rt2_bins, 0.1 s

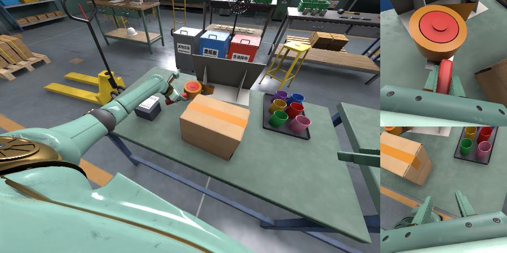R 425 -257 1085, 47 33 -82, 58 -82 0, 50. L 662 339 864, 60 -32 -73, -57 -81 -11, 22. Base. Head 26 52. Camera 138 34 1358, 55 27 -79, 44 -90 0

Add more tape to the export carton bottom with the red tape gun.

0 128 128 128 128 128 128 139 128 127 124 125 130 132 255 128 128 128 128 128
